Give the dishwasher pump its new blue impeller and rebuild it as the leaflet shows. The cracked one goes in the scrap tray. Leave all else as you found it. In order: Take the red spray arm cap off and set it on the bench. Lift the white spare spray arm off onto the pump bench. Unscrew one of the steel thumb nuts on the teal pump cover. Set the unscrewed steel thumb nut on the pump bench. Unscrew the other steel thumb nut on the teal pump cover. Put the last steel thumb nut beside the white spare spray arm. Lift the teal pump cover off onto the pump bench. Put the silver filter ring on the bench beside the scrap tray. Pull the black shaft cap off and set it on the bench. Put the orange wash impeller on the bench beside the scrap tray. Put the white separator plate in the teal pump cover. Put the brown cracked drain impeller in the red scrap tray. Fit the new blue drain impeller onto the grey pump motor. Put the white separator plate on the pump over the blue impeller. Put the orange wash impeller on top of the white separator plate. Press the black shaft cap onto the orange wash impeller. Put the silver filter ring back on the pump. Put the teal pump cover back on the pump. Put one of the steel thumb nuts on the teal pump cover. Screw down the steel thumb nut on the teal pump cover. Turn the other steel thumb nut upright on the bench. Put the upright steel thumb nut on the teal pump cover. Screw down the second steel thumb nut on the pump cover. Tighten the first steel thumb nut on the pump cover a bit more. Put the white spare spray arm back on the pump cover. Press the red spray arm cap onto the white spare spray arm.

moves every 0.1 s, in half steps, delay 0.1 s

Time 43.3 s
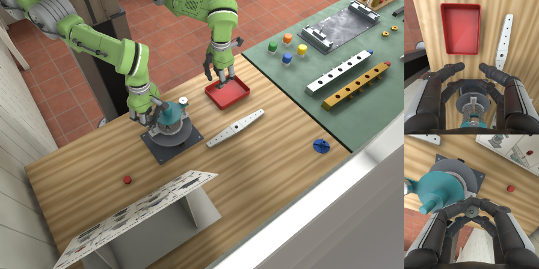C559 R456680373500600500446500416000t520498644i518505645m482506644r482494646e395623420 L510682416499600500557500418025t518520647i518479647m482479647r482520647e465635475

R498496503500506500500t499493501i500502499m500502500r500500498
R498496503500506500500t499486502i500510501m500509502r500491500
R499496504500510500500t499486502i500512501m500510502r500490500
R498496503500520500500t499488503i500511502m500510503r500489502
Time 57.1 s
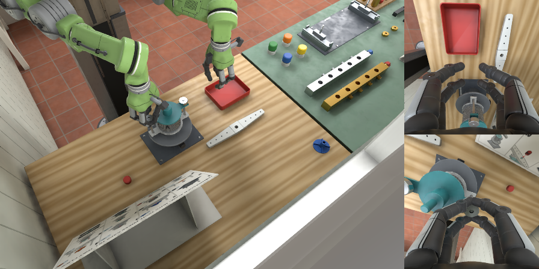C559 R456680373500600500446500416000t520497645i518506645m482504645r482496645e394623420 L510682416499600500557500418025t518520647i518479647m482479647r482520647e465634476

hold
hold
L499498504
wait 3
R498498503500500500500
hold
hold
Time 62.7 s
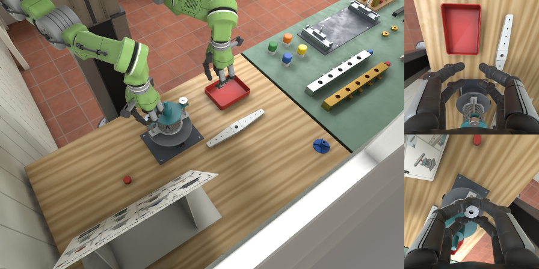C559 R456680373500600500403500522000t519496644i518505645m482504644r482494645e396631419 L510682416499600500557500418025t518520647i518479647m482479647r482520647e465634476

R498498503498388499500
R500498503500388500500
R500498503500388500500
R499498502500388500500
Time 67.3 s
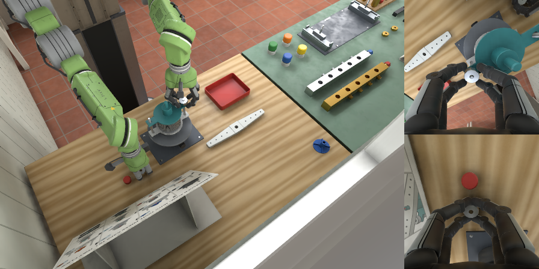C559 R445721347501600500443501582005t519489646i518510646m482509645r482490646e397636404 L483681392500600500400500499014t518515646i518485647m482484647r482515647e458628465

R500492503t499489501i500512501m500513501r500492501 L502500501500494500500t500495500i500506500m500505500r500494500
R499476502t500497500i500508500m500509500r500497500 L500500503501492498500t500495500i500506500m500505500r500494500
R499458502t500501500i500505500 L500500503501482498500t500501500i500501499m500505500r500494499
R499438502i500502500 L500500503500444500500t500501500m500505500r500492499
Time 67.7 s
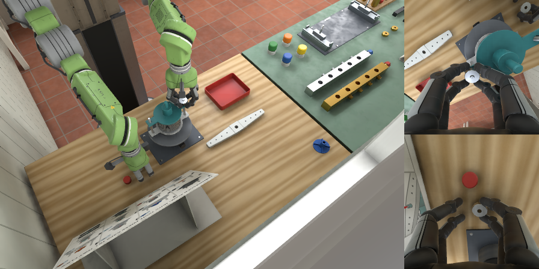C559 R445717347501600500442501582032t518477647i518524647m482525647r482479647e397635405 L483681392500600500400500494006t518511647i518489648m482490647r482511648e458629464

R499426502t500502500m500500501 L500502503500404500500t500499500i500504499m500501500r500496499
R499422502i500498500m500498500 L502500501500384500500t500492497i500511496m500508496r500492496
R499420502i500497500m500497500 L503500500500378500500t500486494i500518493m500515492r500487493
R499420502i500496500m500496500 L502500501500376500500t500482492i500521490m500519490r500482490
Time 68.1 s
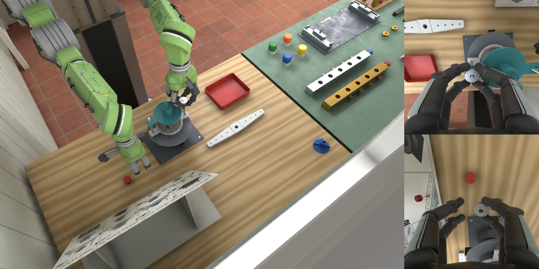C559 R445702347501600499443501582030t518479647i518525647m482525647r482479646e395630407 L482681392499600500426500432003t519511647i518492647m482493646r482507647e458633464

R495422504i500496500m500496500 L502498501500376500500t500487494i500518490r500481490
R480428508 L502498501500378500500i500517491
R464436514i500497500m500497500 L502496501500380497500
R447456519e470498523 L502496501500378497500e501508496
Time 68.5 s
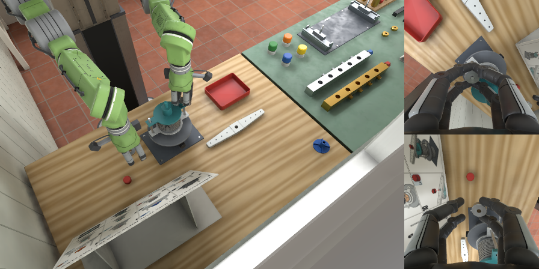C559 R442687348501600499443501582026t518480647i518521647m482522647r482479646e392625409 L482682393499600500507500400000t520505644i518496645m482494645r482505646e459637463

R436476521m500498499 L502498501500378500500
R436490521 L502498501500378500500
R445494520 L503498502500378500500
R457498516 L503498502500378500500
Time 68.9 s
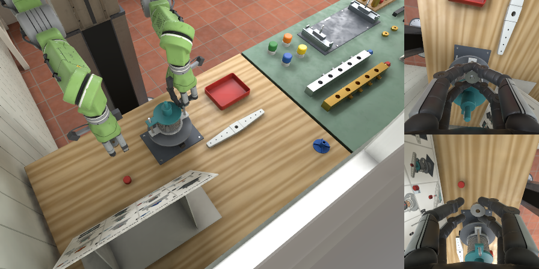C559 R430682351501600499443501582024t518480647i518520647m482519646r482479646e384626416 L481682392499600499582500442000t520505644i518496645m482494645r482505645e459640462

R466500513 L503498502500378500500e502510494
R481498509 L503496502500378500500
Rm500501500e498500499 L502496504500378500500e502498497
Ri500501500 L504496505500378500500e501494498
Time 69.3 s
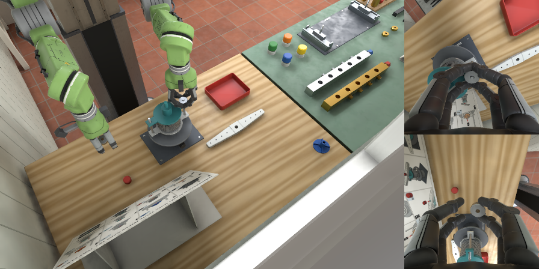C559 R424682353501600500443501582024t518480647i518520647m482519646r482479646e382626418 L481682391500600499596500527000t520504644i518496645m482496645r482503645e459642462

R502498504m500501501 L502496504500378500500e501496498
L502496504500378500500e501500498
L502496504500378500500e501498498
L501496506500378500500
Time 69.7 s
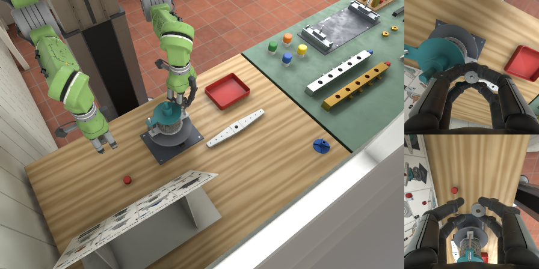C559 R424682353501600500443501582025t518480647i518520647m482521647r482479646e382626418 L482682390500600500540500592000t520504644i518496645m482496645r482503645e459642462

Re506538492 L501496506498378499500e500498500
L501496506498378499500
Ri500500499m500499499 L501496506500388500500e502502497
L500496503500428500500
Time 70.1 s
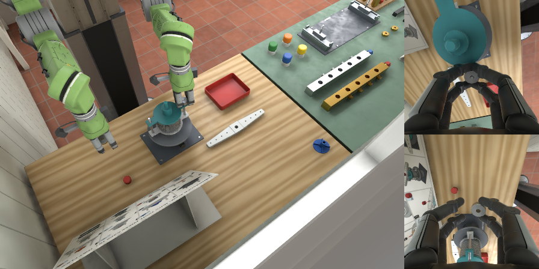C559 R424682353501600500443501582025t518479647i518521647m482521647r482479646e382631418 L483682390501600500454500589000t520504644i518496645m482496645r482503645e459642462

L499496504500472500500
hold
hold
L499498504
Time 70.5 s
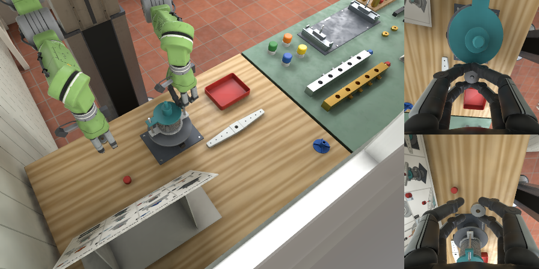C559 R424682353501600500443500582025t518479647i518521646m482520646r482479646e382631418 L483682391500600500436500577000t520504644i518496645m482496645r482503645e459642461

hold
Ri500500501
Rm500501500
L500498503500500500500
Ri500499500
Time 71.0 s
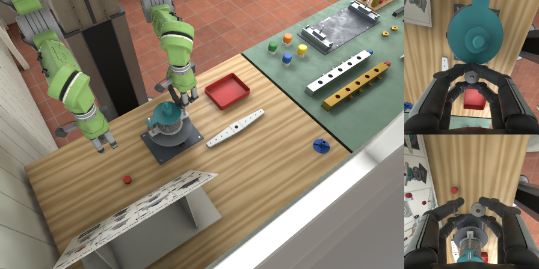C559 R424682353501600500443500582026t518479647i518521647m482521646r482479646e382631418 L483682391500600500436500577000t520504644i518496645m482496645r482503645e459643461

hold
hold
hold
Rm500500501
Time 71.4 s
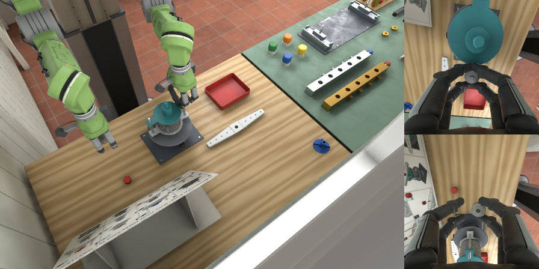C559 R424682353501600500443500582025t518479647i518521647m482521646r482479646e382631418 L483682391500600500436500577000t520504644i518496645m482496645r482503645e459643461

hold
hold
Ri500499499m500499500 L499498504500502500500i500517491m500515492
L499496504500506500500t499495497i500511494m500510495r500490494
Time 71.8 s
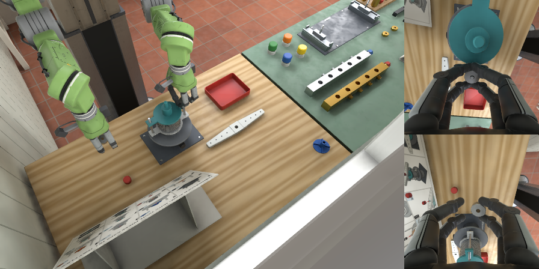C559 R424682353501600500443500582025t518479647i518520647m482521647r482479646e382631418 L483682391500600500436500577000t520504644i518496645m482496645r482503645e459643461

Rm500499499 L499496504500506500500t499504501i500499499m500498500r500502499
L499496504500506500500t499511502i500490501m500489502r500511501
Rm500499499 L499496504500508500500t499512502i500488501m500487502r500512501
L499496504498518499500t498511502i500488502m500487502r500512502
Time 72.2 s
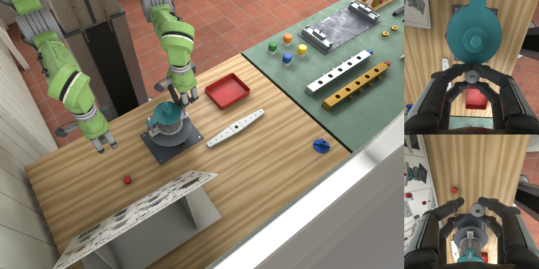C559 R424682353501600500443500582024t518479647i518520646m482520647r482479646e382631418 L483681391500600500440500580004t519511646i518491646m482491645r482509645e459642461

L499500504500556500500i500492501m500493501
Ri500501500 L499500502500596500500t499500500i500498500m500498500r500502500
L500500500500616500500t500498500i500501500m500501500r500499500
Ri500501501 L499500502500620500500
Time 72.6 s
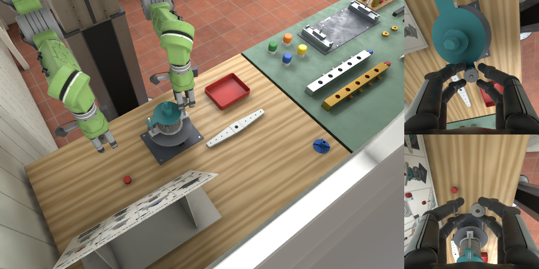C559 R424682353501600500443500582025t518479647i518520646m482520646r482479646e382631418 L482681390501600500496500600019t518517647i518482647m482482647r482517646e459640462

L500500503500622500500
L500498503500622500500
L499498504500622500500
L498500503500622500500
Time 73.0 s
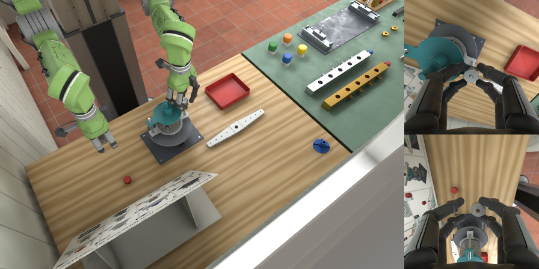C559 R424682353501600500443500582026t518479647i518521647m482520646r482479646e382631418 L482681391500600500575500566017t518516647i518484647m482483647r482516647e459636463

L499500502498620499500
Rm500501500 L499498502498620499500
Ri500499499 L500498503501622498500
L500498503501622498500
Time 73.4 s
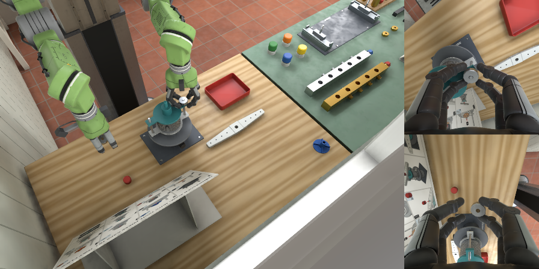C559 R424682353501600500443500582026t518479647i518521647m482521646r482479646e382631418 L481681391500600499599500483017t518516647i518484647m482484647r482516647e458632464

L499500502500622500500
L499500502500622500500
Rm500500501 L499498502500622500500
L499498504500620500500
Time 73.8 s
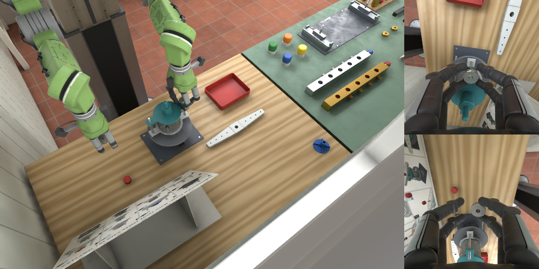C559 R424682353501600500443500582025t518479647i518520646m482521647r482479646e382631418 L482681392500600500548500412017t518516647i518484647m482484647r482516647e458628464

L499500504500620500500
Rm500499500 L500498503498620499500e500494500
L499498502498620499500e501502498
L499498502500622500500e501504498
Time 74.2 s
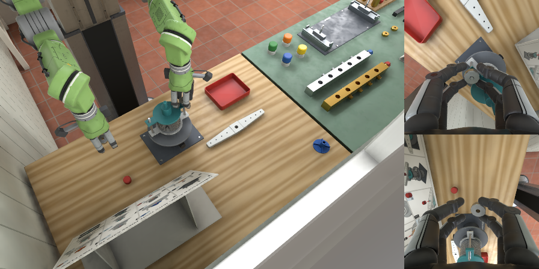C559 R424682353501600500443500582025t518479647i518520646m482521647r482479646e382631418 L482681392500600500463500407017t518516647i518484647m482484647r482516647e458626465

Rm500498499 L499500502500622500500
L500500503500622500500
L500500503500620500500
Ri500500501m500499499 L499498504500612500500
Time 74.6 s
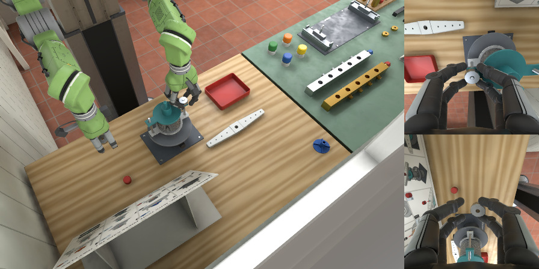C559 R424682353501600500443500582025t518479647i518520646m482520647r482479646e382631418 L483681392500600500408500460017t518516647i518484647m482484647r482516647e458625465

L498498503500574500500
hold
hold
Rm500501500
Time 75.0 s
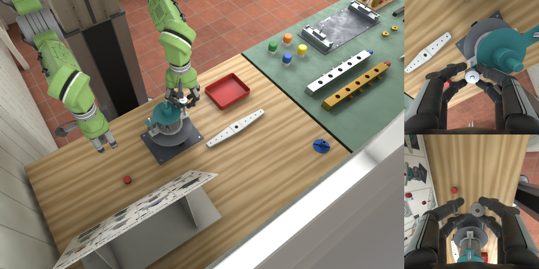C559 R424682353501600500443501582025t518479647i518521647m482519646r482479646e382631418 L483681391500600500400500502017t518516647i518484647m482484647r482516647e458623465

Ri500500499 Lt500497500i500503500m500503500r500497500
L500500503500498500500t500495500i500505500m500505500r500495500
L500500503500496500500t500495500i500505500m500505500r500495500
Rm500501501 L500498503500494500500t500495500i500505500m500505500r500495500
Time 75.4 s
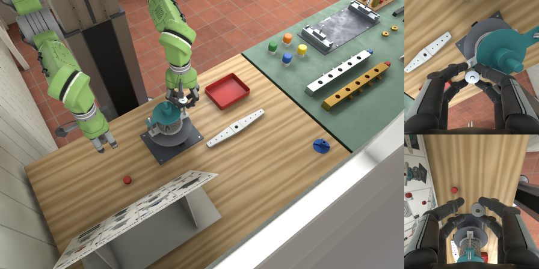C559 R424682353501600500443500582025t518479647i518521647m482520646r482479646e382631418 L483681391500600501400500501009t518512647i518487647m482488647r482513647e458623465

L500498503500494500500t500495500i500505500m500505500r500494500
L500500503500492500500t500494500i500506500m500505500r500494500
L500500503500482500500t500494499i500506499m500506499r500493499
L500500503500444500500t500495498i500506498m500506498r500493497
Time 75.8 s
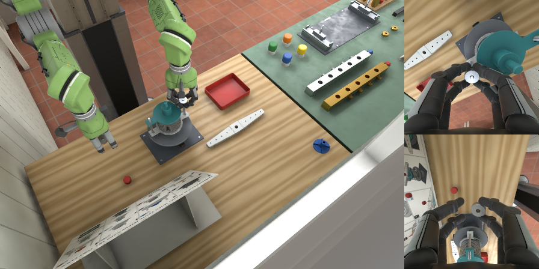C559 R424682353501600500443501582025t518479647i518521647m482521647r482479646e382631418 L483681391500600501400500493001t518509648i518492647m482491647r482510648e458623465

L500500503500404500500t500489495i500513494m500514494r500485493
L500500503500382500500t500485492i500520489m500521489r500479489
Ri500499500m500499499 L502498501500378500500t500484492i500521489m500521489r500479489
L502498501498378499500
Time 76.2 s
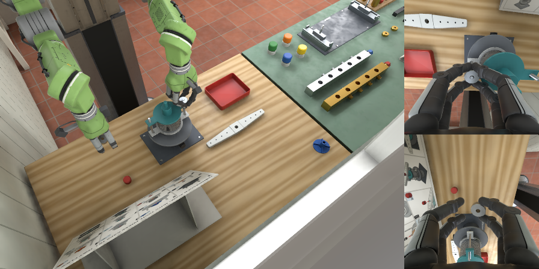C559 R424682353501600500443500582025t518479647i518521647m482521647r482479646e382631418 L482681392499600501434500425000t519506646i518494646m482495646r482505646e458627464

L502498501498378499500t499486493
L502496501500378500500
L502496501500378500500
L502496501500378500500
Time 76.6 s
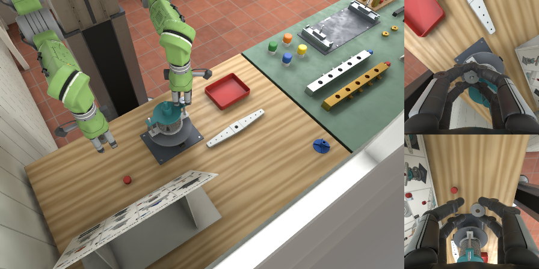C559 R424682353501600500443501582025t518479647i518520647m482520646r482479646e382631418 L481681392499600500517500401000t520504646i518496645m482495646r482505646e458632464

L503496502500378500500
L503496502500378500500
L503496502500378500500
Rm500500501 L503496502500380500500
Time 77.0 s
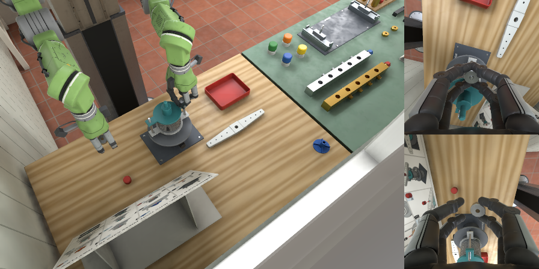C559 R424682353501600500443500582025t518479647i518520647m482520646r482479646e382631418 L481681392499600499587500451000t520504646i518496645m482495646r482505646e459637463

L503496502500378500500
L503496502500378500500
Ri500501500 L503496502500378500500
L503496502500378500500e502506494
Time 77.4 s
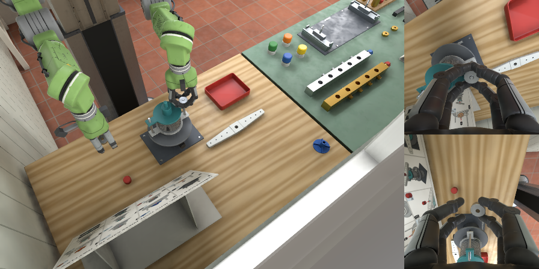C559 R424682353501600500443501582025t518479647i518520647m482521647r482479646e382631418 L481681391500600499593500537000t520503645i518496646m482495646r482504645e459641462

Rm500499499 L503496502500378500500e501496496
L503496502500378500500e501496498
L503496502500380500500e502498497
L503496502500378500500e501498498
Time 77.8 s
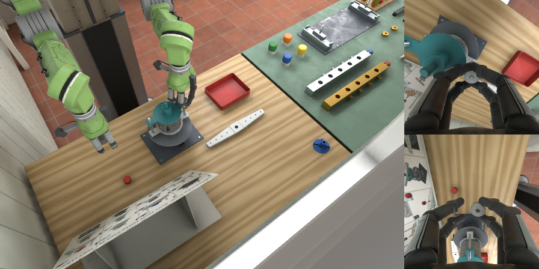C559 R424682353501600500443500582026t518479647i518521647m482520646r482479646e382631418 L482681390500600500529500596000t520503645i518496646m482495646r482504645e459641462

Ri500499500 L503496502500378500500
L502496504500380500500e501502496
Rm500501500 L500496503500386500500
L500496503498428499500
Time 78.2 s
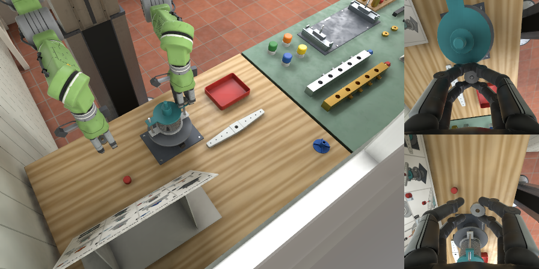C559 R424682353501600500443500582025t518479647i518521647m482520646r482479646e382631418 L483681390500600501446500584000t520503645i518496645m482495646r482504645e459642461

L500496503498472499500
hold
hold
L500498503500504500500i500517491
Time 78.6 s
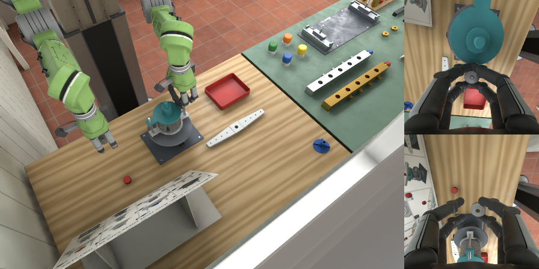C559 R424682353501600500443500582025t518479647i518521647m482521646r482479646e382631418 L483681391501600500436500577000t520503645i518496645m482495646r482505646e459643461

L500498503500506500500t499494496i500510494m500511494r500489494
L500496503499506502500t499505500i500498499m500498499r500502499
L500496503499506502500t499512501i500489501m500489501r500510501
L500496503500508500500t499512501i500488501m500488501r500511501
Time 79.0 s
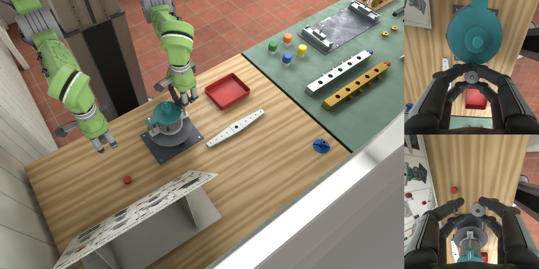C559 R424682353501600500443500582025t518479647i518521647m482521646r482479646e382631418 L483681390500600500439500579000t520508646i518493645m482493645r482508645e459643461

L500496503500518500500t499511501i500488501m500488501r500511501
L499500504500556500500t499505501i500492501m500495501
L498500503500596500500t499500500i500498500m500499500r500501500
L499500502500618500500t500498500i500501500
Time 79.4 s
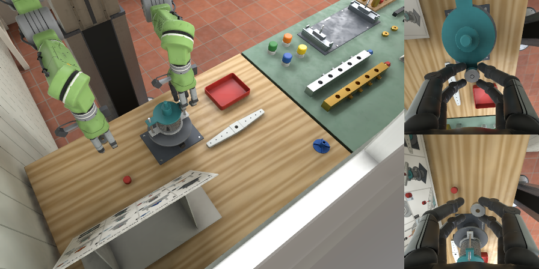C559 R424682353501600500443500582025t518479647i518521647m482521646r482479646e382631418 L483681390500600500474500597021t518518647i518482647m482483647r482518646e459641462

L500498503500622500500i500502500
L500498503500622500500
L499498502500620500500
L499498502498622499500
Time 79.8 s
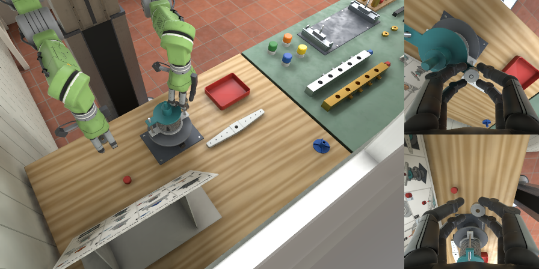C559 R424682353501600500443500582025t518479647i518521647m482521646r482479646e382631418 L482681390500600500559500581017t519516647i518483646m482483646r482517646e459637462

Ri500499499 L499498502498620499500
L499500504500620500500
Rm500500501 L500498503500622500500
L500500503500622500500
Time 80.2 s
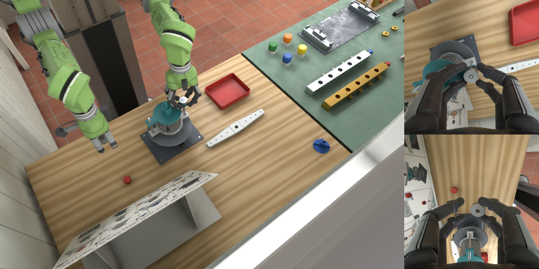C559 R424682353501600500443500582024t518479647i518520646m482521647r482479646e382631418 L481681391500600499600500505017t519516647i518483646m482483646r482517646e459634463

L500500503500622500500
Ri500501501m500499500 L499498502500620500500
L499498502498620499500
Rm500499499 L498498503498622499500
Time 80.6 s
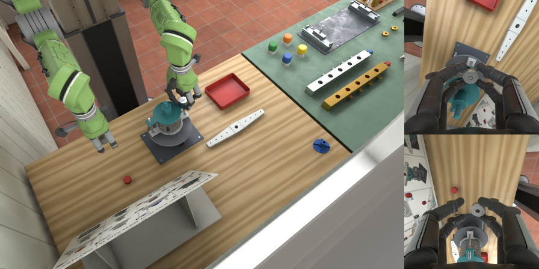C559 R424682353501600500443500582025t518479647i518520647m482521648r482479646e382631418 L481681392499600500567500425017t519516647i518483646m482483646r482517646e458630464

L499498504498622499500
Rm500499499 L500498503500620500500
L500498503500620500500e501492498
L499498502500622500500
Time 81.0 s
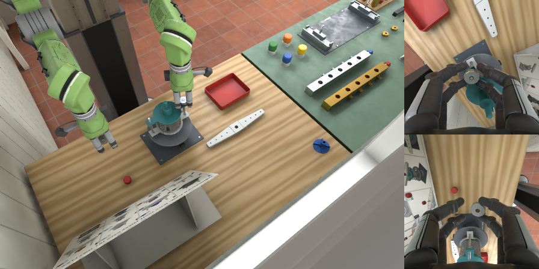C559 R424682353501600500443500582025t518480647i518521647m482520647r482479646e382631418 L482681392499600500495500400017t519516647i518483646m482483646r482517646e458627464

L499498502500622500500e501500498
L499498502500622500500e501502498
L499498502500622500500e501502498
L499498502499620502500
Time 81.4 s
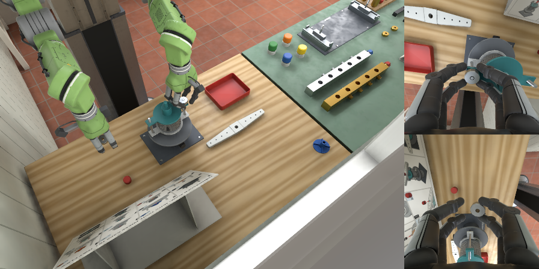C559 R424682353501600500443500582025t518479647i518521647m482520647r482479646e382631418 L483681392500600501413500451017t519516647i518483646m482483646r482517646e458626464

Re501498498 L499498504499612502500e500500500
L500498503498572499500
Ri500500499 L500500503498528499500
hold
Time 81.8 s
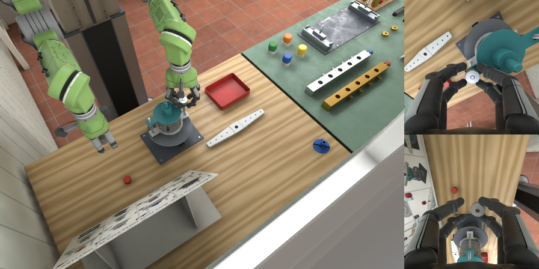C559 R424682353501600500443500582025t518479647i518521647m482520646r482479646e382631418 L483681391500600500400500503017t519516647i518483646m482483646r482517646e458626465

hold
hold
Rm500501500 L500498503500498500500t500497500i500503500m500502500r500498500
L500498503500496500500t500495500i500505500m500505500r500495500
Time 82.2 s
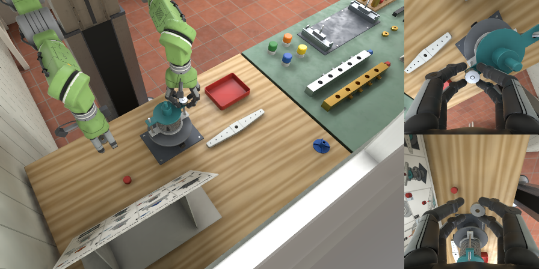C559 R424682353501600500443500582025t518479647i518521646m482520647r482479646e382631418 L483681391500600500400500502016t519516647i518484647m482484646r482516646e458626465

Ri500499501 L499498502500494500500t500495500
L499500502500494500500t500495500i500505500m500505500r500498500
L499500502500492500500t500495500i500505500m500505500r500501500
L500498503500482500500t500497500i500505500m500505500
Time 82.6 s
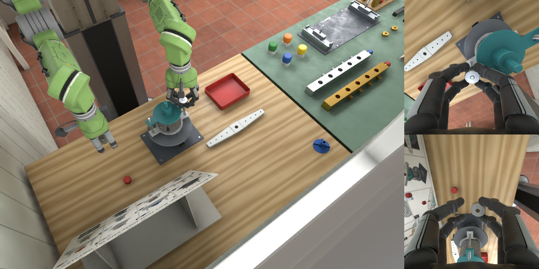C559 R424682353501600500443501582025t518479647i518520647m482521647r482479646e382631418 L483681391500600500400500498004t519510647i518489647m482489647r482514647e458627464

L500498503500444500500t500501500i500505500m500505500
L500500503500402500500t500498499i500502499m500501499r500498499
Ri500500499m500499500 L500500503500382500500t500492497i500507497m500508496r500490497
L498498503500378500500t500487494i500514492m500516492r500483493
